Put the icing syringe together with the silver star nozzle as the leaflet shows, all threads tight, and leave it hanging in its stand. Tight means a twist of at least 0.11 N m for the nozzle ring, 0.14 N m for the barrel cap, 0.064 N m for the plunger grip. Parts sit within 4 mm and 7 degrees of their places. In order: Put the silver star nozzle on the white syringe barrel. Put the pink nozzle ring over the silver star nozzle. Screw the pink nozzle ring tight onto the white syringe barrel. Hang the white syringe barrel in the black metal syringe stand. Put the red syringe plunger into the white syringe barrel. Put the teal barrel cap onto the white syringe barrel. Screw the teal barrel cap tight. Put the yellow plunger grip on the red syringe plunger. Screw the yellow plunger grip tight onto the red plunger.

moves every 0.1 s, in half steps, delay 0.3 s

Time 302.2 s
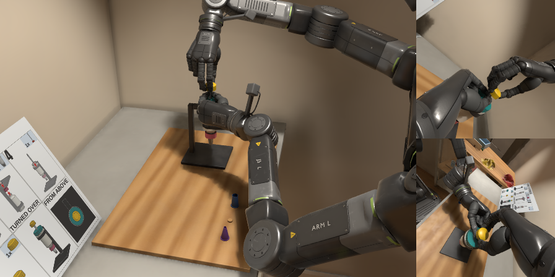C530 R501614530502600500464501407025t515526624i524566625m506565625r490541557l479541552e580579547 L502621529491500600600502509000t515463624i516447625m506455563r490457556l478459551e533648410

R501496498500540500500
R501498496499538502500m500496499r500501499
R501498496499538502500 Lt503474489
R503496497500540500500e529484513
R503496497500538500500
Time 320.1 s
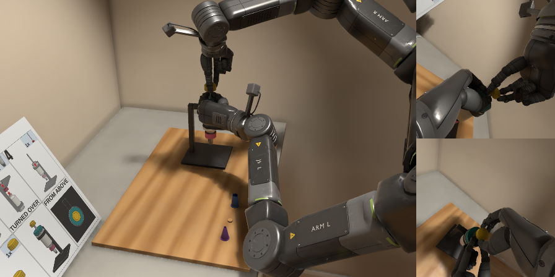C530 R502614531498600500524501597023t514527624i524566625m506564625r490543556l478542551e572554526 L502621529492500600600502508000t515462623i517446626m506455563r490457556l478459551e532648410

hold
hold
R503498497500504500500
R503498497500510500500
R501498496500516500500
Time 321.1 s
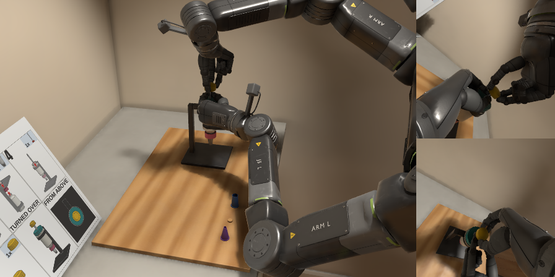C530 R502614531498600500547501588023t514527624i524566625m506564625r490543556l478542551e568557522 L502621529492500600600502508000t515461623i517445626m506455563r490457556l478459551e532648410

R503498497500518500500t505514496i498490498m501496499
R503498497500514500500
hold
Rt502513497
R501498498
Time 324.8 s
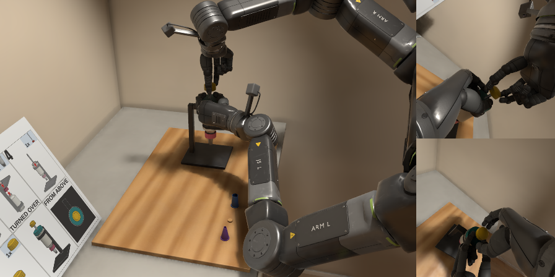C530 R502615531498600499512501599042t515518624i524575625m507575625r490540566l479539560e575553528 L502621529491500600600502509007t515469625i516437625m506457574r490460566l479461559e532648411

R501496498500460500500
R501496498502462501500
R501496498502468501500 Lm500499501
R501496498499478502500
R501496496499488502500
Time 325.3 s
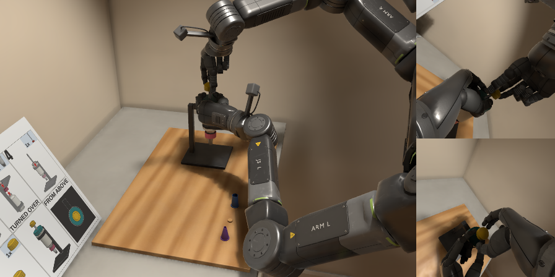C530 R502614531499600499476501597042t515518624i524575625m507575625r490540566l479539560e582552535 L502621529491500600600502509007t515469625i516437625m506457574r490460566l479461559e532648411

R501498496500496500500
Lm499500501
hold
Rt500503500i500497500m500497500 Lt500497500i500502500
R502498499t500505500i500495500m500495500 L502498501t500495500i500504500
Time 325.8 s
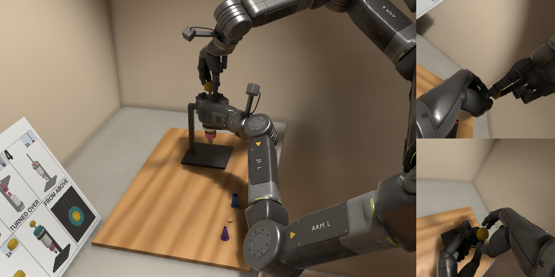C530 R501614531499600499466501594042t515518624i524575625m507575625r490540566l479539560e584552537 L502621529491500600600502509007t515469625i515437625m506456574r490460566l479461559e532648411

R504498499i500495500 L503498503t500495500
Rt500504500i500495500m500495500 Lt500495500i500504500
R502498499t499504500i500498500m500495500 Lt500499500i501504501m501500500
Ri500501500m500495500 Li501504500
Rt500504500i500501500m500499500 Lt500500499i501506500
Rt500504500 Lt501491497i501508497
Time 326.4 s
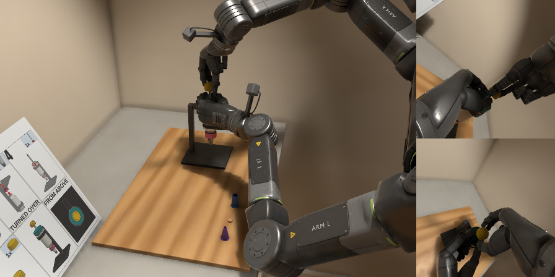C530 R502614531499600499466501594032t516523624i524570626m507569625r490540566l479539560e584552537 L502621530491500600600502509000t515464625i516442625m506456574r490460566l479461559e533648411

Rt501505499i499496499m500496499 Lt502477491i503521490m500500498r500499498l500500498
Rt501513496i499492498m499491497r500500497l500500498 Lt504464483i506532481m500500497r500500497
Rt501516495i499491498m499489496 Lt505462480i507535478m500500497l501500497
Rt502519494i499492498r500500497l501500497 Li505535478m500500497r500500497
Rt502522493i499490498m500490496r500500497 Lt504467483i506532481m500500497r500500497l501499497
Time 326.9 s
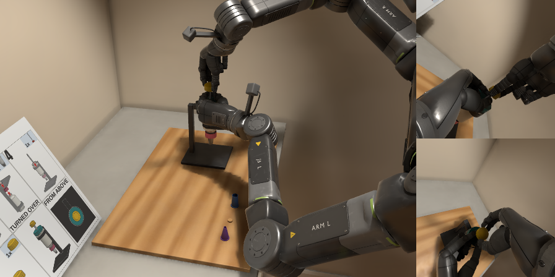C530 R502614531499600499466501594027t515526624i524570625m507567625r490540566l479539560e584552537 L502621530491500600600502509000t516463624i519446625m507456572r490460565l479461558e533648411

Rt503525491i499488497m500489495r500500497l501500498 Lt503474489i505526487m500500497
Rt503525491i498487497m500488495r500500497l500500498 Lt502482493i503519491m500500497r500500497l500500498
Rt503527490i498486496m499487495r500500497l500500498 Lt502484494i503517493m500500497l500500498
Ri498485496m499486495l500500498 Lm500500497r500499497l500500498
Rt503528490r500501497l500501498 Lt502480492i502522490m500500497l500499498
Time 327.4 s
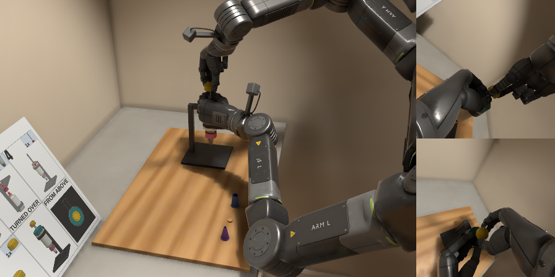C530 R502615532499600499466501594023t515529624i524568625m506565625r490540561l479539556e584552537 L502621530491500600600502509000t515461624i516446625m507456567r490460561l479460554e533648411

Rt503528489i498484495l500501498 Lt502483494i503518492m500499498r500499498
Rt503529489l500501498 Lr500499498l500499499
Rm500487494r499501499 Lt502484494l500499499
R499496496 Lt501479491i500522489r499499499
Lt501476489i499525486r499498499
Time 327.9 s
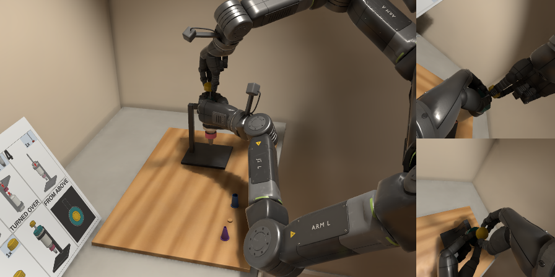C530 R502614532499600499466501594022t514529624i524568625m505563625r491541557l479540552e584552537 L502621530491500600600502509000t516462624i520445626m507455563r490459557l479459552e533648411

R501498496r500502499l500501499 Lt502471486i502530483
R501498496 Lt504468483i506533480r500499500
R501500498 L501500496t504469485i506532482
R501500498 Lt503477490i504525488m500500499r500499499l500499499
R501500498e499498498 L501502496t502485494i503518492
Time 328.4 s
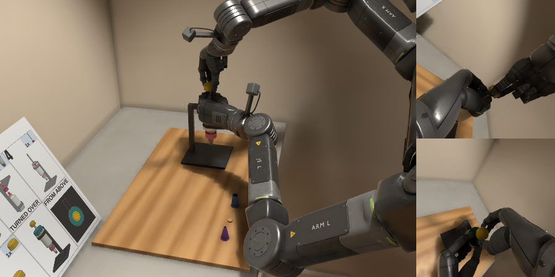C530 R502615531499600499466501594022t514529624i524568625m505563625r490542556l478541551e584552537 L502621530491500600600502509000t516461624i517446625m507455563r490457556l478459551e533648411

R501502498t505531488i497484495e499498498 Lt503481492i504522490
R499504498t505532487i497483495m500486494e501498498 Lt502482493i503520491
Rt505534485i497482494m500485493 Lt502479491i504524488m500500501r500500501l501501501
Rt505536484i498481494 Lt503475489i506527486
Lt503472486i506530483
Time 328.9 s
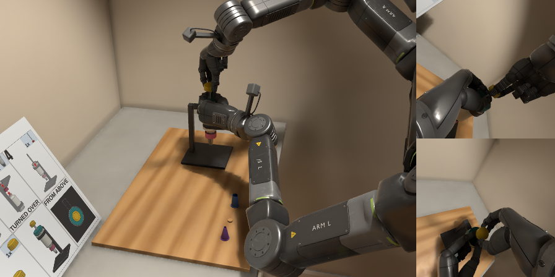C530 R502615531498600499466501594022t514529624i523568625m505563625r490543556l478542551e584552537 L502621530491499600600502509000t516461624i516445625m507455562r490456555l478457550e533648411

Lt504468484i507533480
R501502498500502500500 Lt505465481i508536477
R501502498500506500500
R501504498500514500500
R501504498500520500500
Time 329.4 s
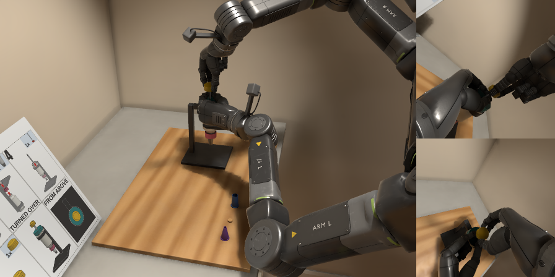C530 R502615531498600499466500594021t514529624i524567625m506563624r490543556l478542551e584552537 L502621530491499600600502509000t516461624i516446625m507455563r490456556l478458551e533648411

R501504498501524498500
R500504500501524498500 L500500494t504468482
R500504500501524498500t509536483
R502504501500526500500
R502504501500524500500 L502500494
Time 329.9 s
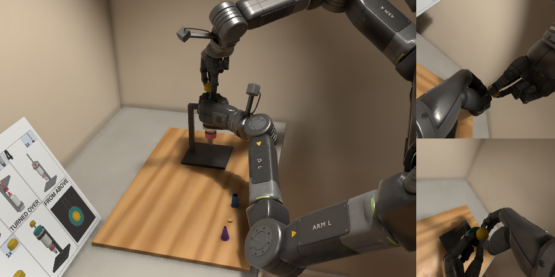C530 R502615531498600499482500598021t510529623i524566625m506563624r490543556l478542551e580552534 L502621531492499600600502508000t516459623i517447625m507455562r490456556l478458551e533648412

R502504501498518499500t512536483
R502504501498512499500
hold
hold
R500504500501506498500
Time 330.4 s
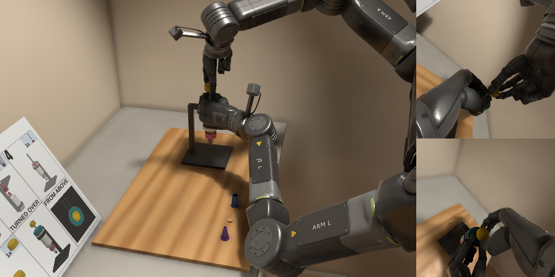C530 R502615531498600499499501600021t511528623i524566625m506563624r490543556l478542551e577553531 L502621531492500600600502508000t516459623i517447625m507454562r490456556l478458551e533648412

R500504500501512498500
R500504500500518500500 L500498492
R500504500500522500500t512537484
R500504500500526500500e481506482
R500504500500526500500
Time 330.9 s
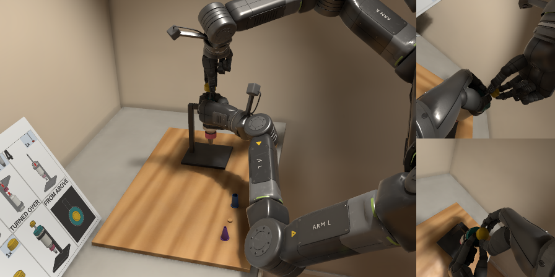C530 R502615531498600499506501600021t511528623i524565625m506563624r490543556l478542551e576553530 L502621531492500600600502508000t516459623i517447625m507454562r490456556l478458551e533648412

R500504500500526500500 L502498492
R502504501498526499500
R502504501499522498500t513538483m500486494 L503498490
R501504498501516498500
Lt503468483
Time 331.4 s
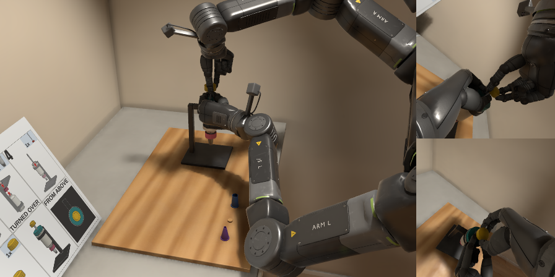C530 R502615531497600500528501596021t512528623i524565624m506563624r490543556l478542551e572554526 L502621531492500600600502508000t516459623i517447625m507454562r490456556l478458551e533648412

hold
hold
R500504500 Lt501483493i503519491
Lt501500500i500501500
Lt500501500i499499500
Lt500502500i499500500
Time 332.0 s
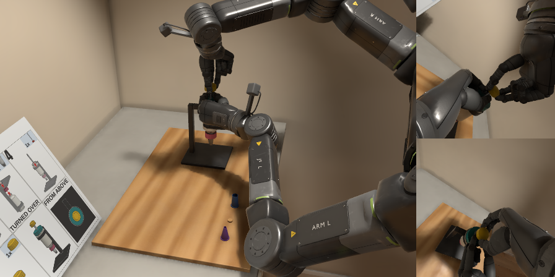C530 R502615531498600501534500594021t513528624i524565624m507563624r490543556l478542551e570555524 L502621530492500600600502508000t516459623i517447625m507454563r490456556l478458551e533648411

Ri496481493 L500498494t500502500i500501499m500499500
Lt500502500i500501499
Lt499509500i499494498m500500502r500502503l500500502
Rt505536483m499487495 Lt499513500i499487498m500503505r500501503l500501503
Li499486498m500504506r500502506l501502506
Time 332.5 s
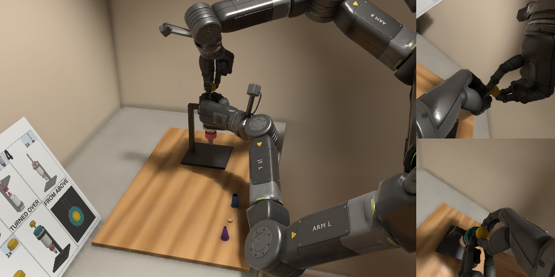C530 R502615531498600501534500594021t518529624i523567625m507562624r490543556l478542551e570555524 L502621530491500600600502509000t516462624i516442626m507454563r490456556l478458551e533648411

Lt499507501i499492501m499501507r500501503l501502505
Rt502536484i499479493m500488495 Lt500503501i500499501m499500506l500500503
Lm500499505r500500502l500500502
Ll500500502
Rt501535484 Ll501501502
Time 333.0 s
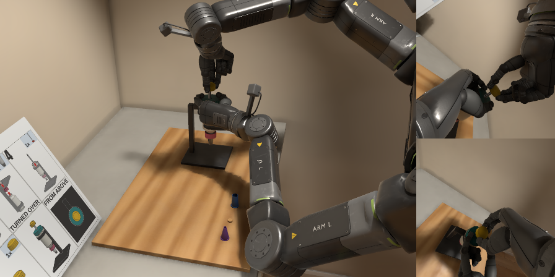C530 R502615531498600500534500594020t520529624i521568625m506561624r490543556l478542551e570555524 L503621530491500600600502509018t515476624i515428625m506457570r490459562l479461557e533648411

Lm500499502r500500502
hold
Rt500535484m499488495 Lm499499502
R501504498t499519494i500489497m500494498 Lr500501501
R501500498t501500500i500499500m500499500 Lm499499503
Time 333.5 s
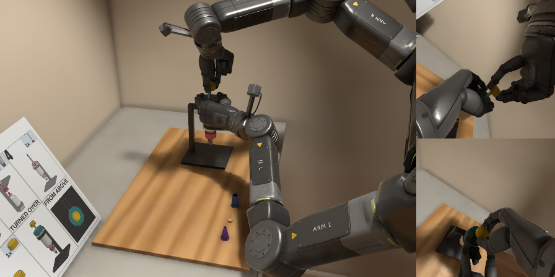C530 R502615531498600501534500594021t519529624i522568625m506562624r490543556l478542551e570555524 L503621529491500600600502509018t515476625i515429625m507457573r490459564l479461559e533648411

R501498498t501499500i500501500m501501500 Lr500501501
R500496500t501499500i499502500m500501500
Rt501499500i499502500m500502500 Lm500500502
R502494499t501498500i499502500m500502500
Rt499491500i500508500m500511500r500499504l500499503
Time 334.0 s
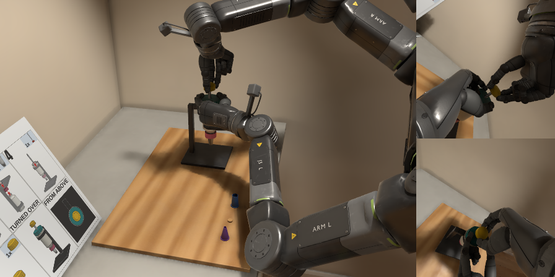C530 R502615531498600500534500594025t519527624i523570625m506563625r490543556l478542551e570555524 L502621529491500600600502509019t515476625i515429625m506456574r490460566l479461559e533648411

Rt497486500i501514500m500519500
Rt497486500i502513500r500498507l501498506 Lm501500502
Rt497492500i501507500m500509500
Ri501500500r500501503l500500503 Lm500499501
Rr500500502l500500502 Lm500499501
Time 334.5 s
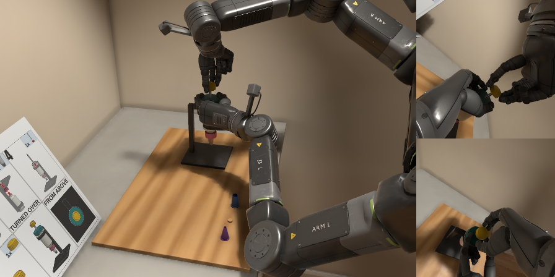C530 R502614531498600500534500594048t517516624i522581625m506578625r490542559l478541554e570555524 L502621529491500600600502509018t515476625i515429625m506457575r490460566l479461559e533648411

Rr500500502l500500502
R502500501i500499500
hold
Rr500499501 Lm499500501
hold
hold
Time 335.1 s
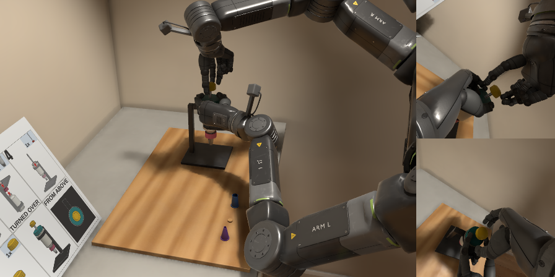C530 R502614531498600500534500594057t515511624i524583625m506583625r490541565l478540559e570555525 L502621529491500600600502509018t515476625i515429625m507456575r490460566l479461559e533648411

R501492498t500494500i500505500m500505500 L502496492t500506500i500494501
R501484498t500489500i500511500m500511500 L503496482t500512500i500489501
R501476496t500488500i500512500m500512500 L504496468t500517500i500484500
R504470495 L504496459t500518500i500483500m500500499e490506464
R503464497 L504494453t500516500i500485500e487504459
R502464499 L504494451i500491500e490506457
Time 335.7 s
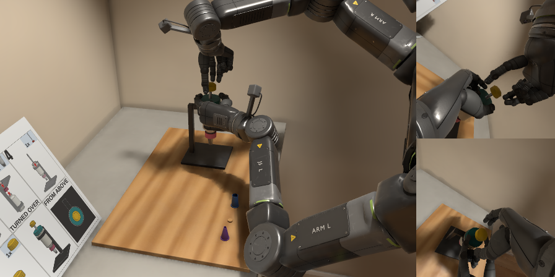C530 R502612532498600500534501594076t515502624i524593625m506592625r490540566l478540559e571554524 L503621526491500600600502509034t515487625i515419626m506456575r490460566l479461559e533650408

R504464499 L505494449e492510456
R505464497 L504494451e492508458
R505462497 L504492451e492506458
R506464495 L506490452e494504458
R512466495 L508488454e495502461
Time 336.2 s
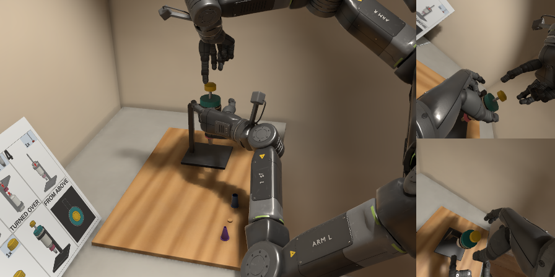C530 R503603532498600500534500594083t515498624i524596625m506596625r490540566l478540559e572551523 L504620514491500600600502509057t515503625i515405626m506456575r490460566l479461559e530651397

R518468497 L508486454e495500461
R524476497500498500500 L511486455e496500463
R530482497500496500500 L514486454498498499500e496500465
R535484496500494500500 L516486455e497500468
R535486496500494500500 L518484455498498499500e499500470
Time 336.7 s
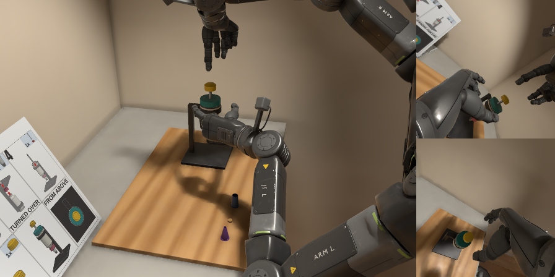C530 R506596531498600500534500594083t515498624i524596625m506596625r490540566l478540559e575547523 L505617502491500600600502509057t515503625i515404626m506456575r490460566l479461559e529652387

R535488496500494500500 L518484455498498499500e499500470
R535490496 L518482455498496499500e498498472
R535490496501496498500 L520482456e497496474
R535492496501494498500e530484511 L520480460498498499500
R537494496500494500500 L520482460498496501500
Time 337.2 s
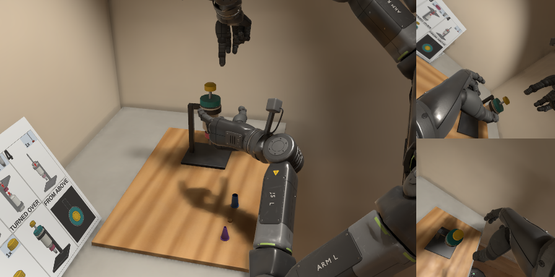C530 R514593530498600500529500596083t515498624i524596625m506596625r490540566l478540559e583543528 L509614490489502599599502511057t515503625i515404626m506456575r490460566l479461559e528652379

R537492496500494500500 L520482460498496501500
R532494497 L519486464
R526496497500496500500 L516486469498498499500
R520498498 L511490476
R513498500501498498500 L507492483
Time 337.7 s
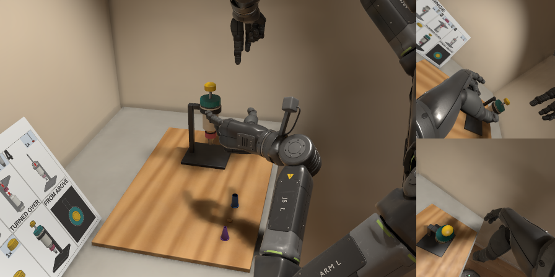C530 R523591530498600501524500597083t515498624i524596625m506596625r490540566l478540559e591540532 L514610480486504599599502514057t515503625i515404626m506456575r490460566l479461559e528651373

L505494491
hold
L502498499500498500500
hold
hold
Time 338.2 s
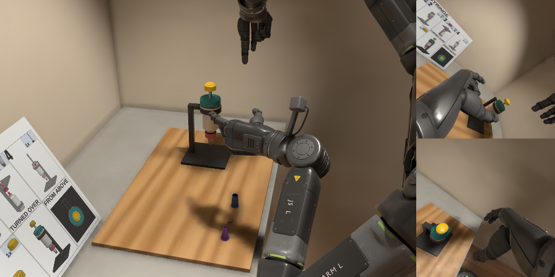C530 R526592530499600501523499597083t515498624i524596625m506596625r490540566l478540559e593540533 L516609477485504599599502515057t515503625i515404626m506456575r490460566l479461559e528651371

hold
R503496497
hold
R503496497
hold
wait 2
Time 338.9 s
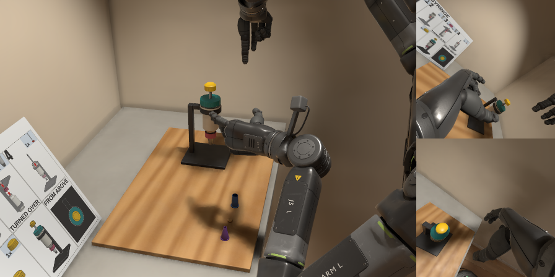C530 R526591529499600501523499597083t515498624i524596625m506596625r490540566l478540559e593540533 L516609477485505599599502515057t515503625i515404626m506456575r490460566l479461559e529651372

hold
hold
hold
hold
hold
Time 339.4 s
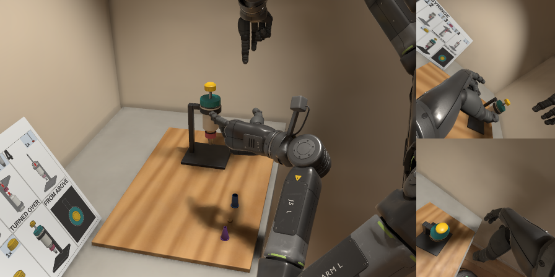C530 R526591529499600501523499597083t515498624i524596625m506596625r490540566l478540559e593540533 L516609477485505599599502515057t515503625i515404626m506456575r490460566l479461559e529651372

hold
hold
hold
hold
hold
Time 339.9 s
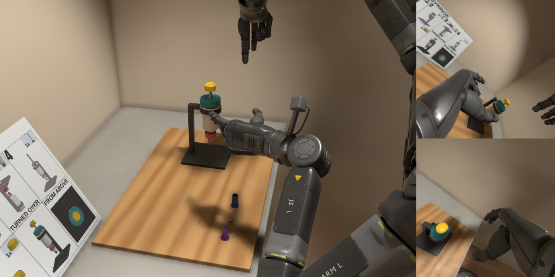C530 R526591529499600501523499597083t515498624i524596625m506596625r490540566l478540559e593540533 L516609477485505599599502515057t515503625i515404626m506456575r490460566l479461559e529651372

done
